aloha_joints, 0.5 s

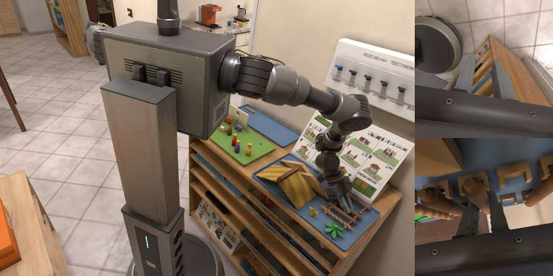R joints 61 55 -126 74 -67 -28 62, 264 -682 26, -33 -63 -71, 89 -46 0, 16. L joints 78 56 -106 110 -67 -15 50, 421 381 134, 0 0 -100, 100 -4 1, 25. Torso joints 934. Base. Camera -609 -432 862, 73 33 -59, 43 -90 4
[1.356, 0.981, -1.849, 1.922, -1.172, -0.268, 0.864, 0.22, 1.061, 0.966, -2.195, 1.298, -1.170, -0.497, 1.074, 0.15, 0.934, 0.000, 0.000, 0.000]

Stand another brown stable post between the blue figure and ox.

[1.356, 0.981, -1.849, 1.916, -1.170, -0.266, 0.859, 0.22, 1.204, 1.030, -2.122, 1.495, -1.302, -0.503, 1.153, 0.00, 0.934, 0.000, 0.000, 0.000]
